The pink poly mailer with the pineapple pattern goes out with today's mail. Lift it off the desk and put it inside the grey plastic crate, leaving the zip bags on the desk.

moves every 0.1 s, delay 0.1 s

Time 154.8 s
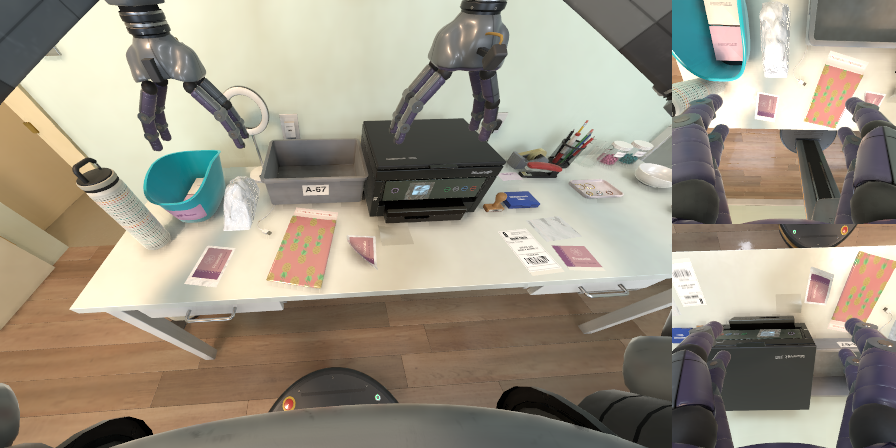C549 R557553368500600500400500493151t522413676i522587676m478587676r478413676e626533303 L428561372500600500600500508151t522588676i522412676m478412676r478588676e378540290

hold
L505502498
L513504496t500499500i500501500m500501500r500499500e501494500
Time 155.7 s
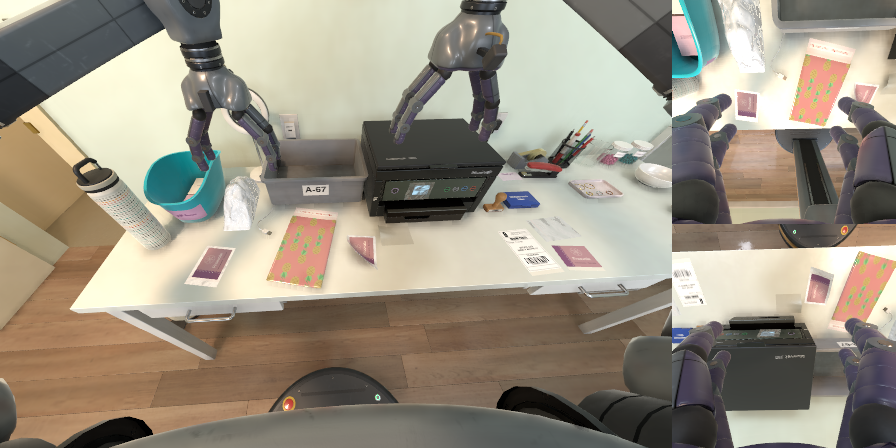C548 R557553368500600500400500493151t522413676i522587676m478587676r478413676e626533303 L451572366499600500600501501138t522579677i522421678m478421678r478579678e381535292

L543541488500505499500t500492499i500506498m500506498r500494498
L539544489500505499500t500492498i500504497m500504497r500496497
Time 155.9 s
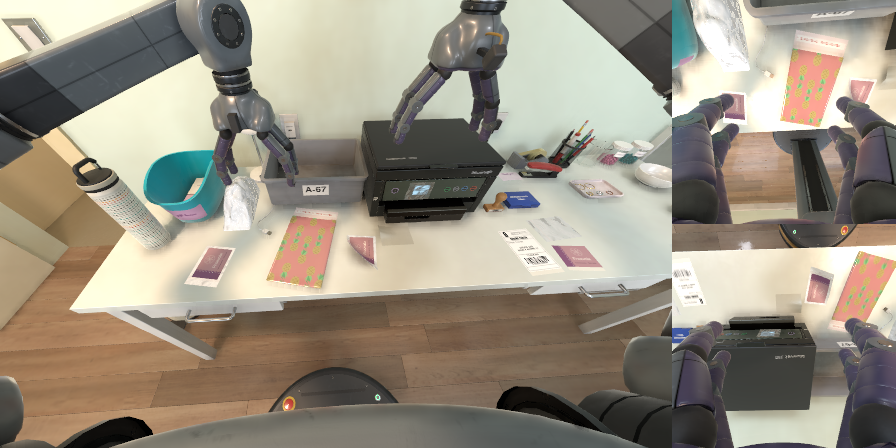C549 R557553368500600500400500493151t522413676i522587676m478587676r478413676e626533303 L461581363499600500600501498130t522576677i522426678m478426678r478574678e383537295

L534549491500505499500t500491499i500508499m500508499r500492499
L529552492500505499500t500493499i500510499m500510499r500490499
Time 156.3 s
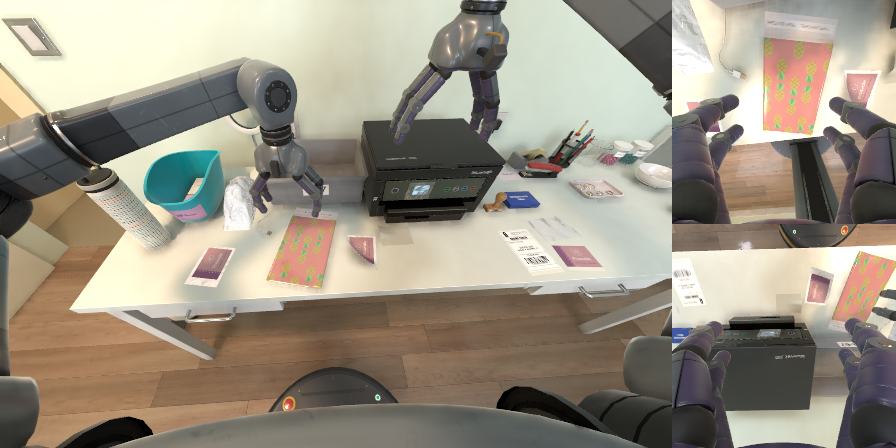C549 R557553368500600500400500493151t522413676i522587676m478587676r478413676e626533303 L476602360500600499600500490111t522565676i522435676m478435676r478565676e388544301

L511555496501504499500t500494500i500513500m500513500r500487500
L506551498t500494500i500512500m500512500r500488500
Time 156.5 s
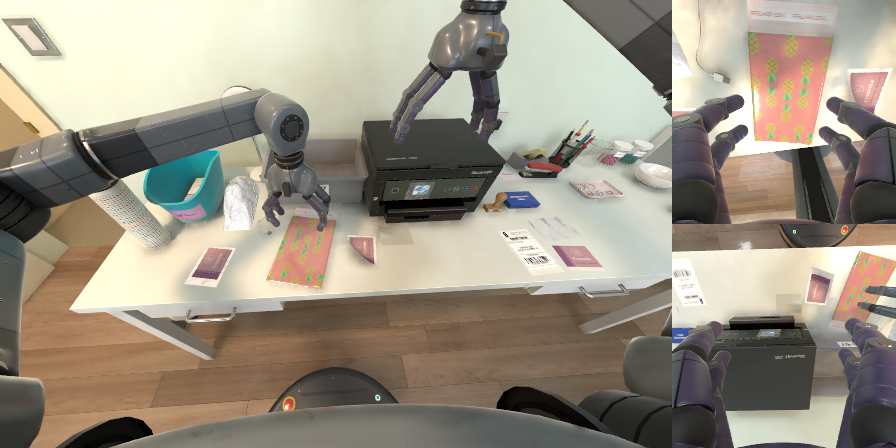C548 R557553368500600500400500493151t522413676i522587676m478587676r478413676e626533303 L479615359500600500599500487100t522562676i522442676m478442676r478558676e389547303

L503540499t500493500i500510500m500510500r500490500
L502528499t500492500i500505500m500505500r500495500
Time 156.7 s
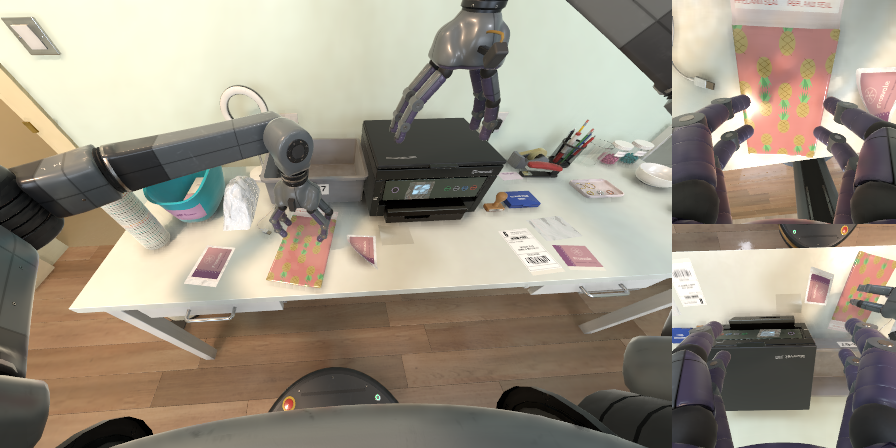C549 R557553368500600500400500493151t522413676i522587676m478587676r478413676e626533303 L481627358500600500599500486087t522557676i522451676m478451676r478549676e390553303

L500515500t500491500i500504500m500504500r500496500
L500506500t500491500i500502500m500502500r500498500
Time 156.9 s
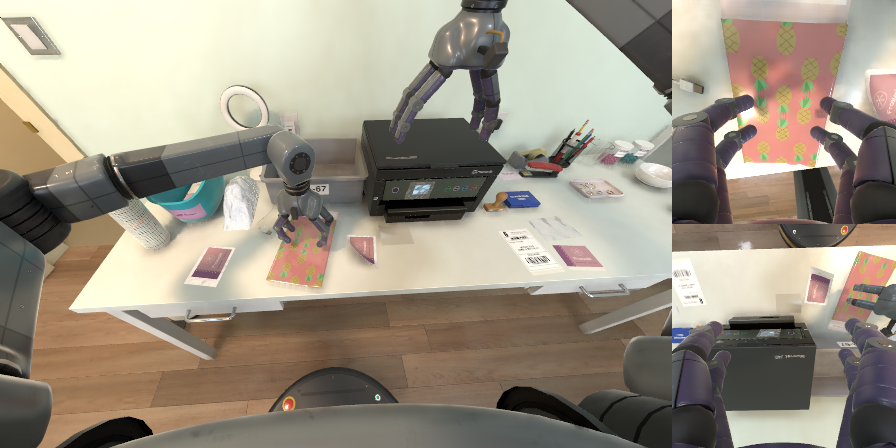C549 R557553368500600500400500493151t522413676i522587676m478587676r478413676e626533303 L481630358500600500599500486081t522553676i522453676m478453676r478547676e391554303

Lt500496500i500510499m500510499r500490499
Lt500490499i500519497m500519497r500480497
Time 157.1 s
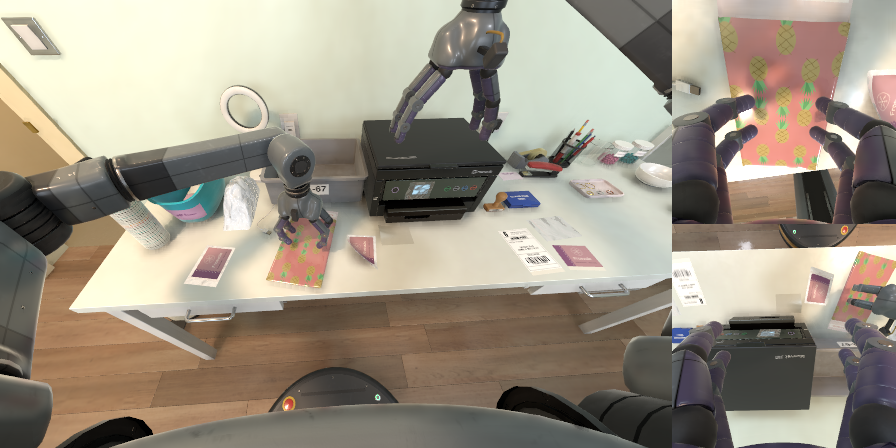C549 R557553368500600500400500493151t522413676i522587676m478587676r478413676e626533303 L481631358500600500599500486074t522547676i522454676m478454676r478546676e390554303

Lt500499500i500499500m500499500r500501500
hold
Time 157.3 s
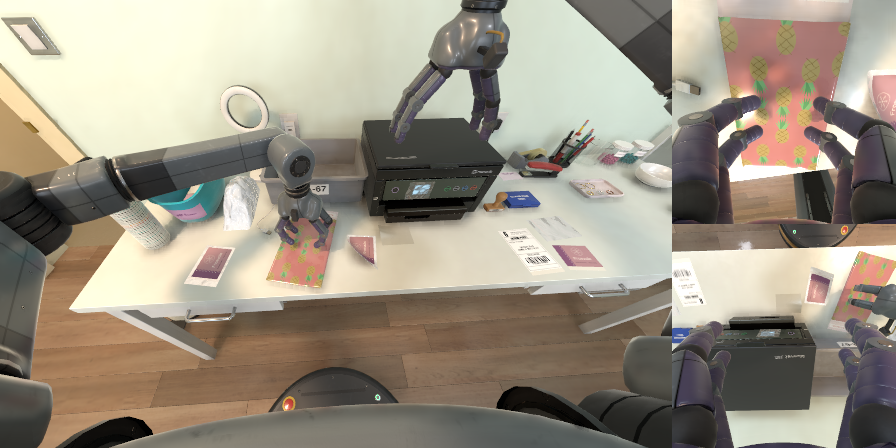C549 R557553368500600500400500493151t522413676i522587676m478587676r478413676e626533303 L481631358500600500599500486059t522543675i522465674m478465674r478534674e390555303

hold
hold
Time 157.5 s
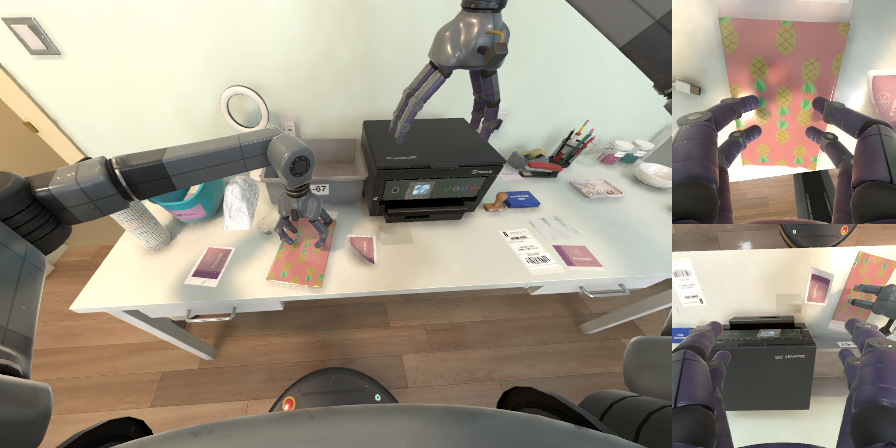C549 R557553368500600500400500493151t522413676i522587676m478587676r478413676e626533303 L481631358500600500599500486070t522545676i522456676m478456676r478544676e390555303

L500503500500501501500
L500510500500503501500
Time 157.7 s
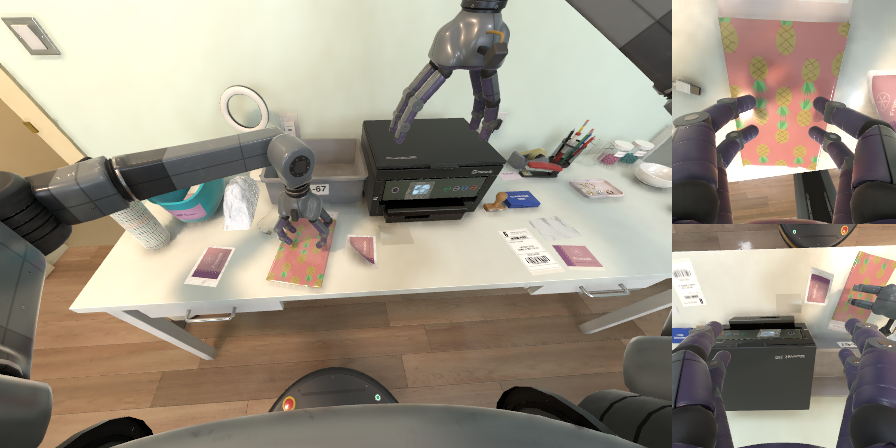C549 R557553368500600500400500493151t522413676i522587676m478587676r478413676e626533303 L481631358500600500599500486071t522546676i522455676m478455676r478545676e390554303

L500516500
L500517500500502500500
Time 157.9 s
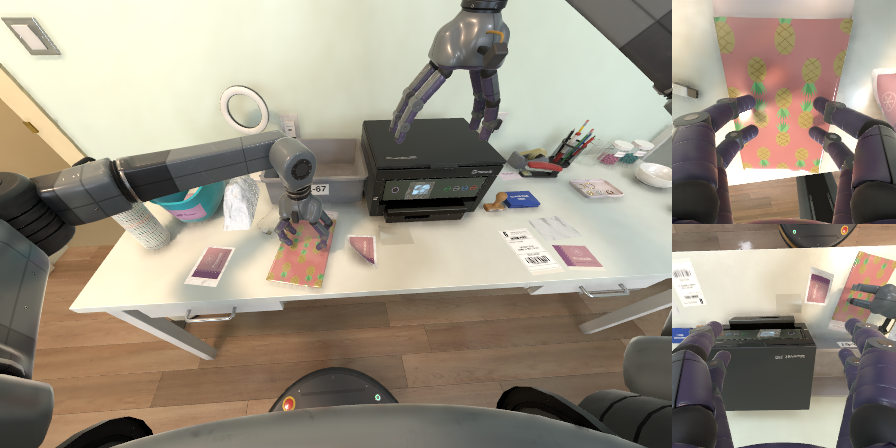C548 R557553368500600500400500493151t522413676i522587676m478587676r478413676e626533303 L481634358499600500599501484071t522546676i522455676m478455676r478545676e391555304

L500515500
L500511500
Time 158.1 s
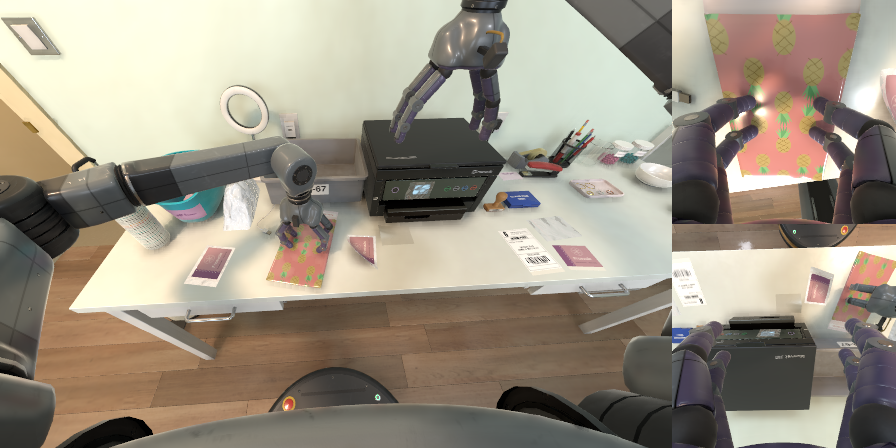C549 R557553368500600500400500493151t522413676i522587676m478587676r478413676e626533303 L481637359500600500598500483072t522545676i522455676m478455676r478545676e391557304

hold
L499509499
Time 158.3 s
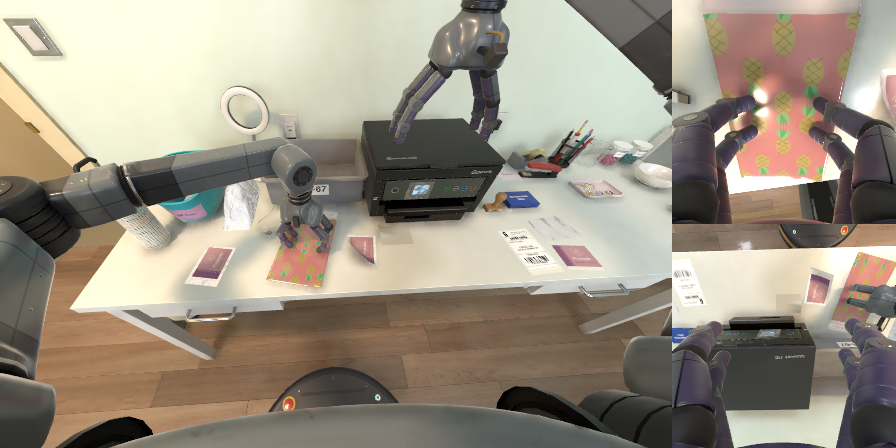C548 R557553368500600500400500493151t522413676i522587676m478587676r478413676e626533304 L481637359500600501599501483072t522545676i522454675m478454675r478545675e391557305

L499507499i500500501m500500501r500501501
hold
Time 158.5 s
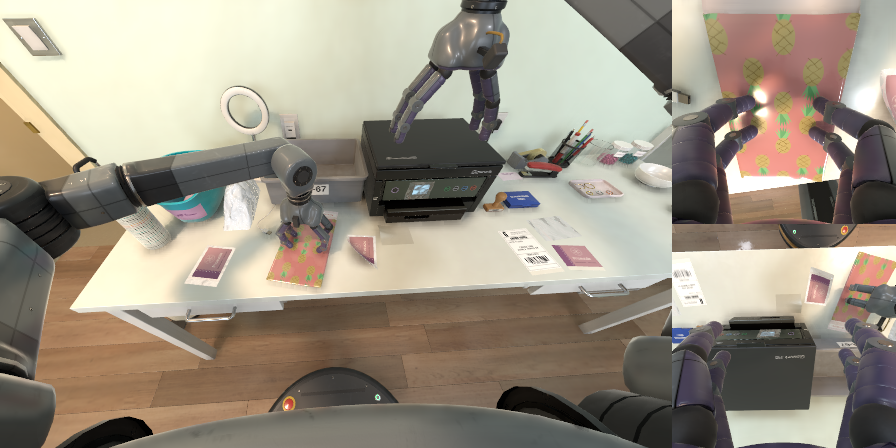C548 R557553368500600500400500493151t522413676i522587676m478587676r478413676e626533303 L481637359500600501598501483072t522545676i522454675m478454675r478545675e391557304

Lt500495501i500505501m500505501r500495501
L499507500t500495500i500505500
L499506500r500495500
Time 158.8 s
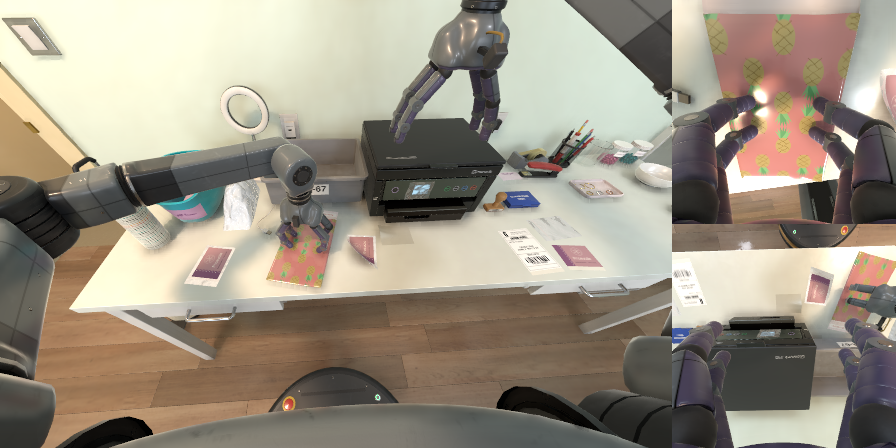C548 R557553368500600500400500493151t522413676i522587676m478587676r478413676e626533303 L481637359499600501599501483071t522545676i522454676m478454676r478545676e391557304

Lt500494500i500505500m500505500r500495500
Lt500495500i500505500m500505500
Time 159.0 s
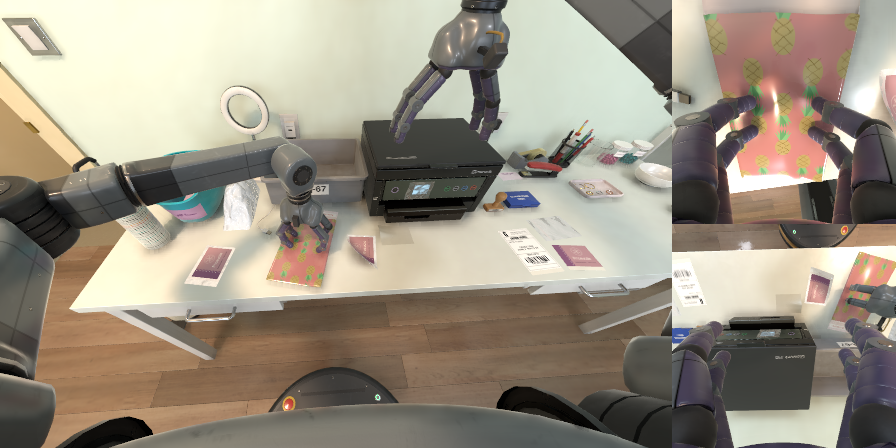C548 R557553368500600500400500493151t522413676i522587676m478587676r478413676e626533303 L481637359500600500598501483068t522543676i522456676m478455676r478544676e391557304

Lt500495500i500501500m500501500
L499507499t500495500r500495500
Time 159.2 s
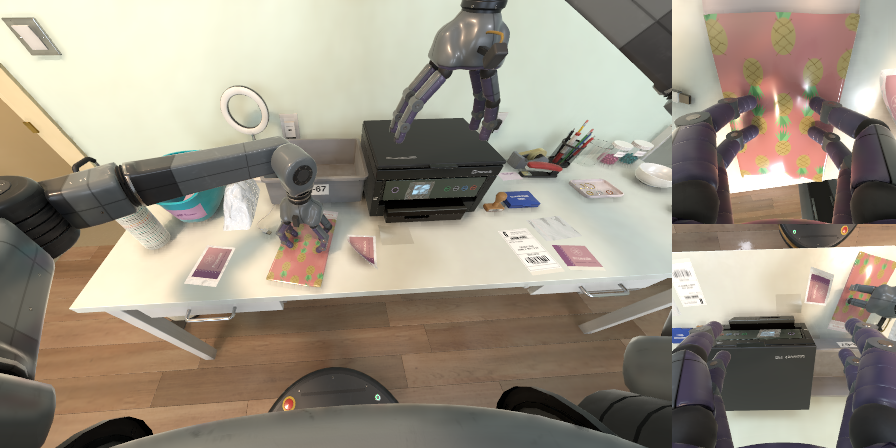C548 R557553368500600500400500493151t522413676i522587676m478587676r478413676e626533303 L481637359500600500598500483064t522540676i522457676m478456676r478543676e391557304

Lt500494500r500495500
Lr500495500
Lt500494500i500501500m500501500r500495500
Lt500494500r500495500
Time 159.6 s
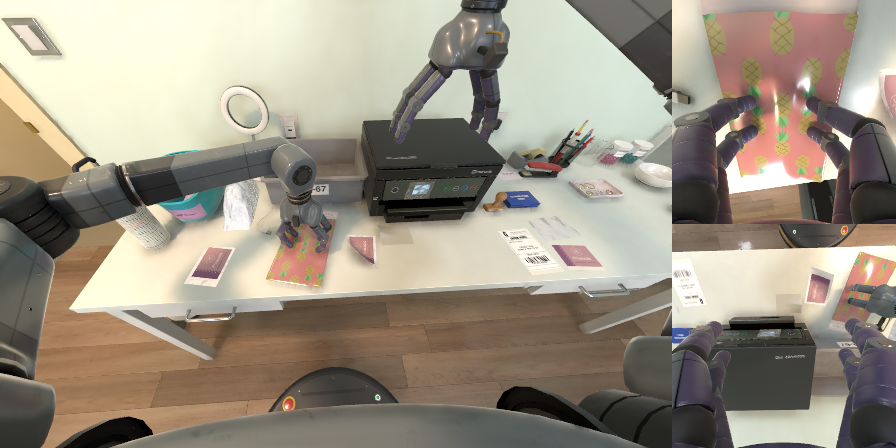C548 R557553368500600500400500493151t522413676i522587676m478587676r478413676e626533303 L481637359500600500598500483061t522536676i522455676m478455676r478542676e391557304

Lt500494500i500501500r500499500
Lt500493499m500501500
Lt500494498i500507499m500507499r500492498
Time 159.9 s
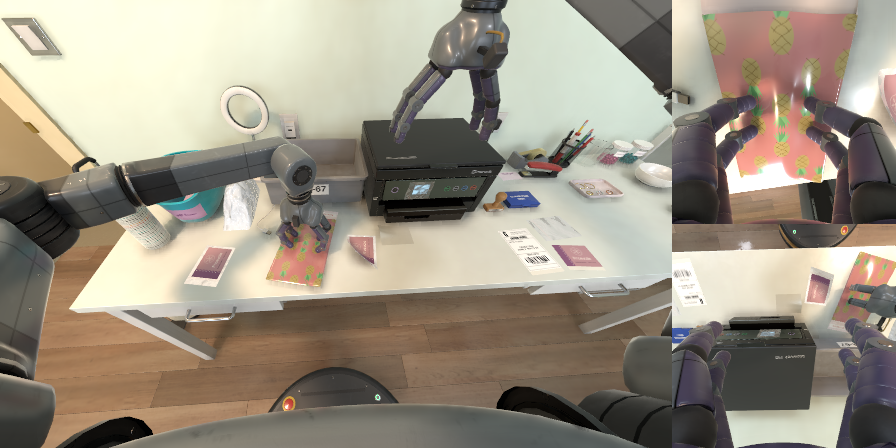C548 R557553368500600500400500493151t522413676i522587676m478587676r478413676e626533303 L481637359500600500598500483058t522533677i522455676m478454676r478542676e391557304

Lt500486496i500520497m500521497r500479496
Lt500479493i500532493m500532493r500467491
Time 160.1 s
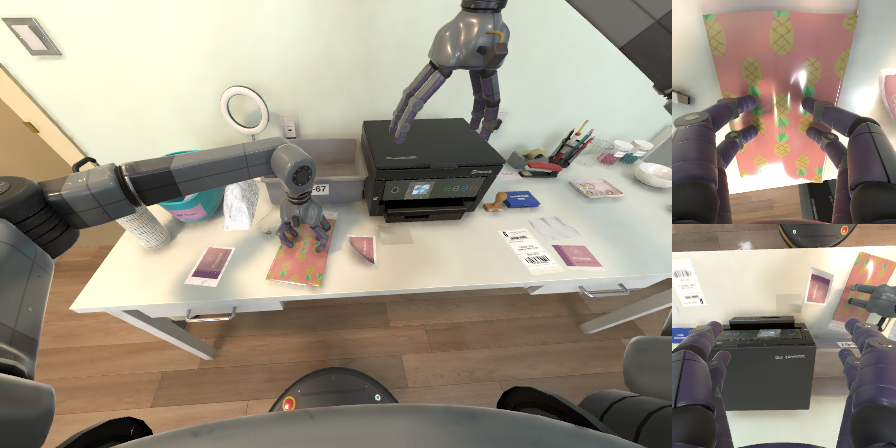C548 R557553368500600500400500493151t522413676i522587676m478587676r478413676e626533303 L481637359500600500598500483050t522528675i522458675m478459675r478538675e391557304

Lt500479493i500534491m500533492r500466490
Lt500483494i500528491m500526492r500472490
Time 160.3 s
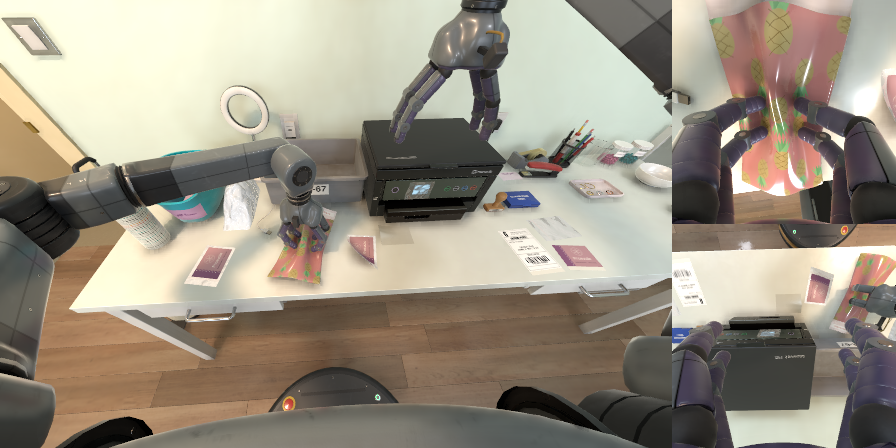C548 R557553368500600500400500493151t522413676i522587676m478587676r478413676e626533303 L481638359500600500598500483016t522514671i522479671m478479671r478519671e391557304

Lt500487496i500519494m500518494r500480493
Lt500487497i500515496m500514496r500484495
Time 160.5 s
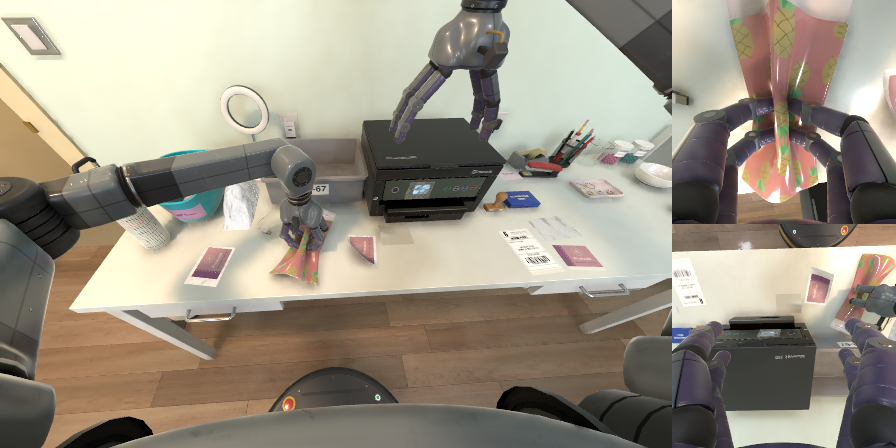C548 R557553368500600500400500493151t522413676i522587676m478587676r478413676e626533303 L481638359500600500598500483008t522511670i522484669m478485669r478513669e391557304

Li500516496
Lt500487496i500517495m500515496r500484495
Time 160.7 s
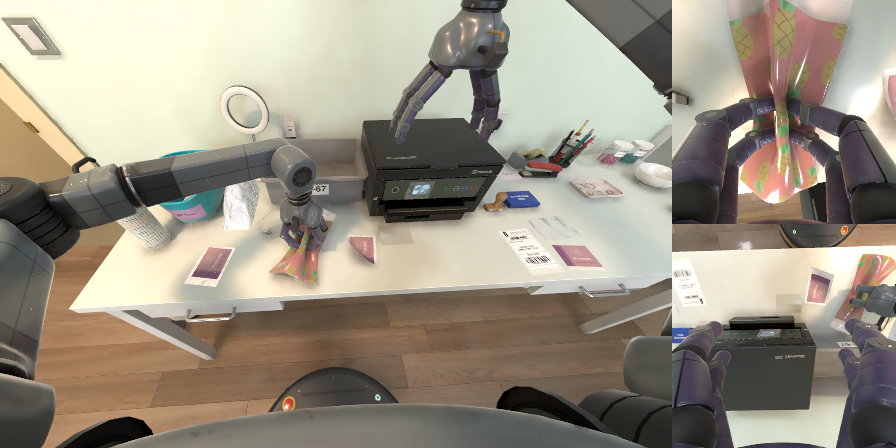C548 R557553368500600500400500493151t522413676i522587676m478587676r478413676e626533303 L481638359500600500598500483007t522509671i522484671m478485670r478511670e391557304

Lt500486494i500519493m500517494r500483493
Lt500485494i500520492m500518494r500482493
Lt500485494m500518493r500482492
L500499500t500484494i500521492r500481492
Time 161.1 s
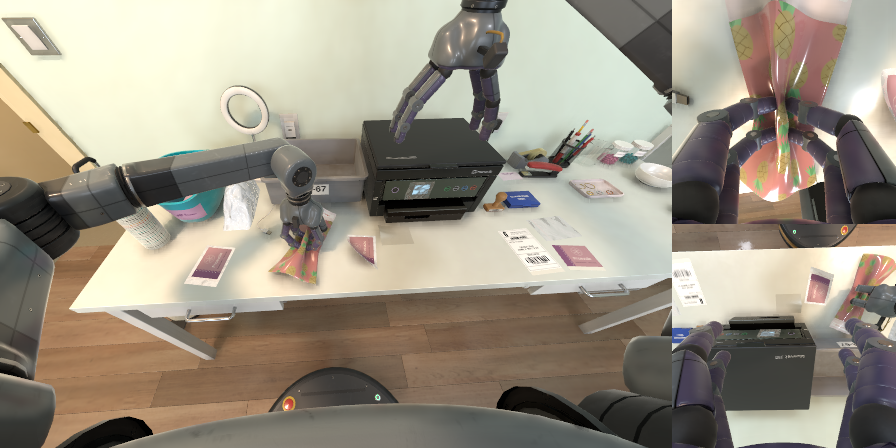C548 R557553368500600500400500493151t522413676i522587676m478587676r478413676e626533303 L481638359500600500598500483006t522509672i522484672m478485671r478511671e391557304

L499493500t500484493m500519492
L499486500t500483492i500523491m500520492r500480491
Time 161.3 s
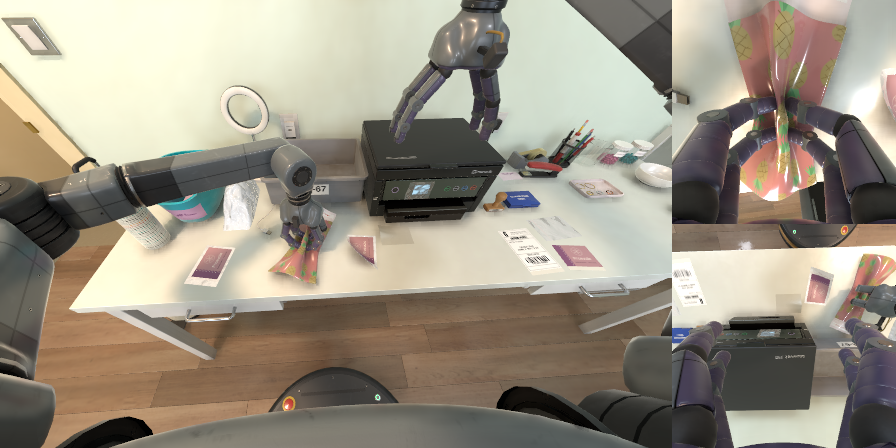C548 R557553368500600500400500493151t522413676i522587676m478587676r478413676e626533303 L481637359500600500598500482006t522508673i522483672m478485672r478510671e391556304

L500471499i500524490m500521491
L500457499500501500500t500483492
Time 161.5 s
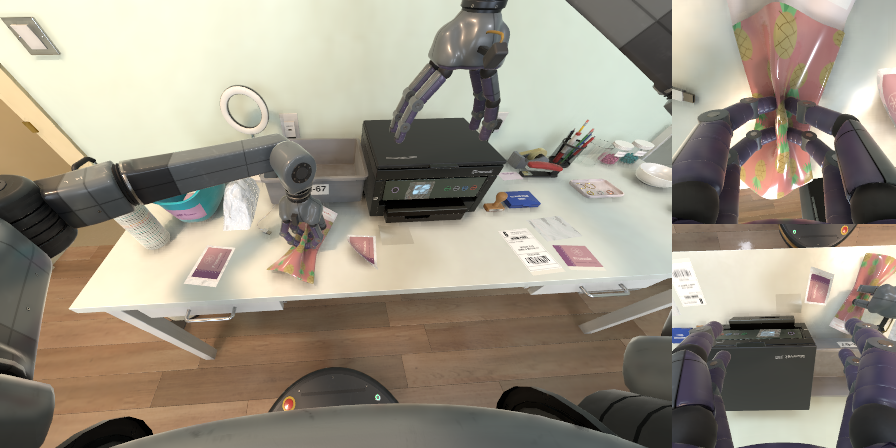C549 R557553368500600500400500493151t522413676i522587676m478587676r478413676e626533303 L481634359500600500598500482006t522508673i522483673m478485672r478510672e391556304

L500447500501505500500t500482491m500521491r500480490
L500443501502510500500r500479490
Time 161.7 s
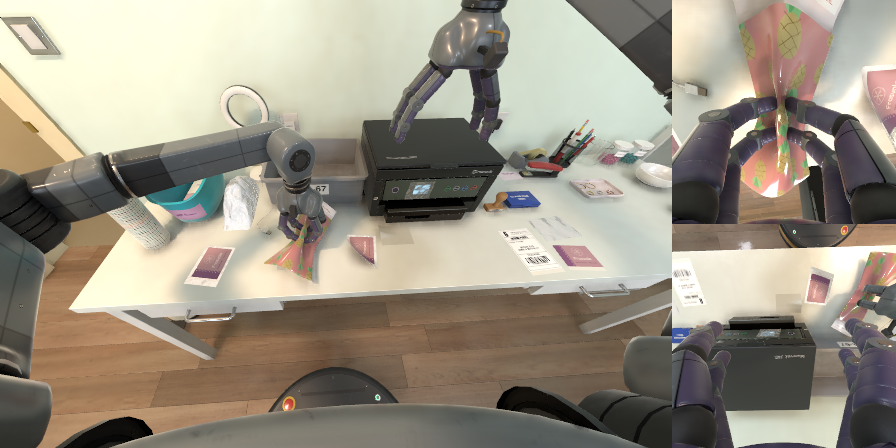C549 R557553368500600500400500493151t522413676i522587676m478587676r478413676e626533303 L480622359500600501598500481005t522508674i522484673m478485672r478510672e390551303

L500441507503517501500i500525489m500522491
L500443514504523502500
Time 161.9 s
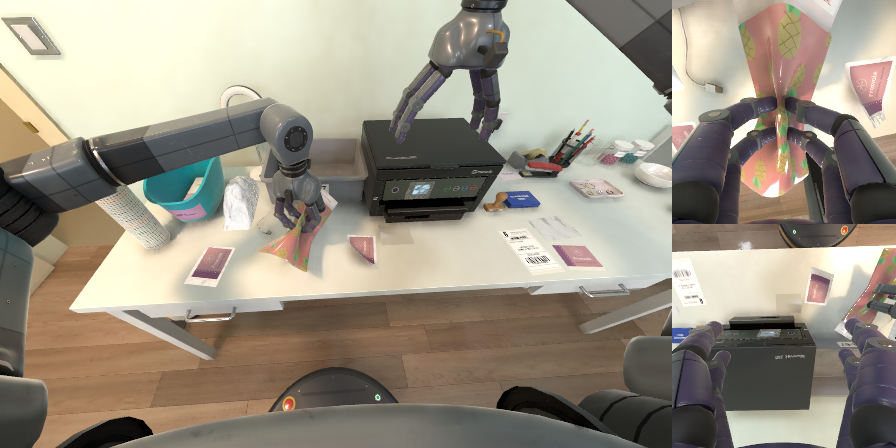C549 R557553368500600500400500493151t522413676i522587676m478587676r478413676e626533303 L481613359500600502597500475005t522508674i522483673m478485672r478510672e390548303

L500450527504525502500t500482491e511477506
L500460539504525502500m500522490
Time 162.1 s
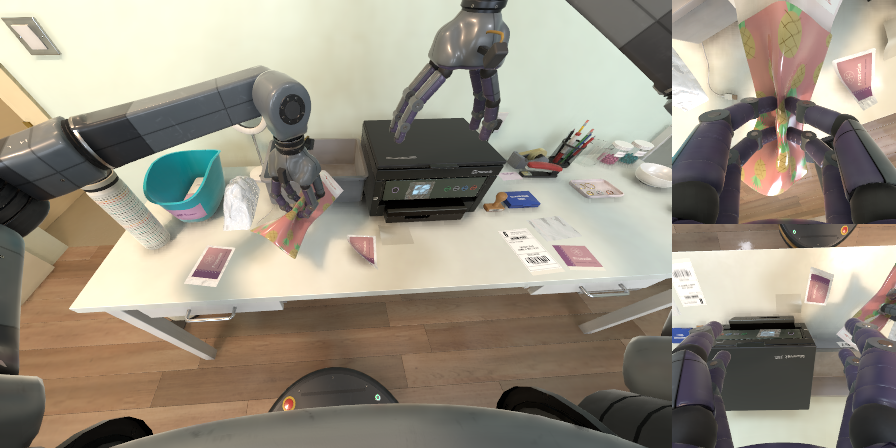C548 R557553368500600500400500493151t522413676i522587676m478587676r478413676e626533303 L481600362500600506591503459005t522508674i522483673m478485673r478510672e391544303

L500474550505524502500t500481491r500478489
L500487556506524503500
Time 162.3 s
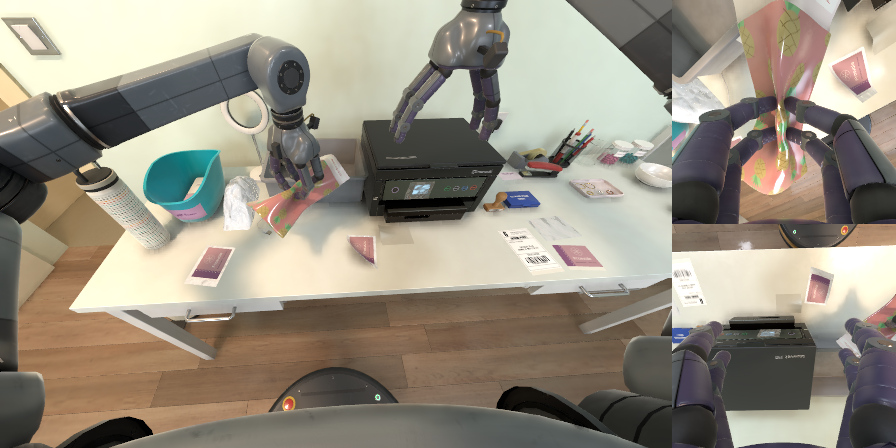C548 R557553368500600500400500493151t522413676i522587676m478587676r478413676e626533303 L480591370500600508582505442005t522508674i522483673m478486673r478510672e394539305

L500498559506525504500
L500504559506525504500i500526488m500523490
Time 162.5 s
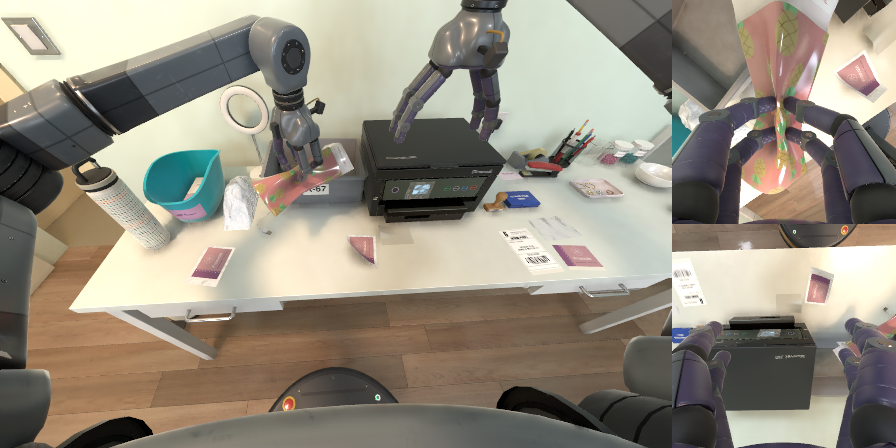C549 R557553368500600500400500493151t522413676i522587676m478587676r478413676e626533303 L480587386500599513566510426005t522507674i522483674m478486673r478509672e402538310

L500507559506524504500t500481490r500478489
L499507559506524505500
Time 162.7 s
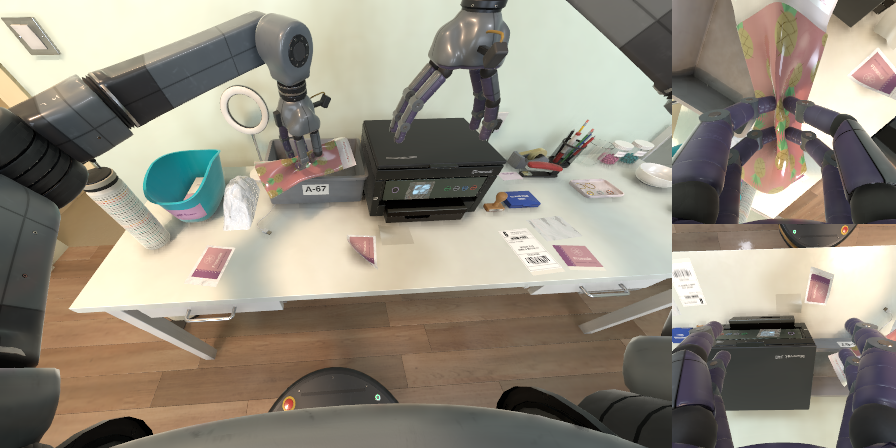C549 R557553368500600500400500493151t522413676i522587676m478587676r478413676e626533303 L480588399499599516551514415005t522507674i522483674m478486673r478509672e409539314

L499507560507525505500m500523489
L500507559507524505500
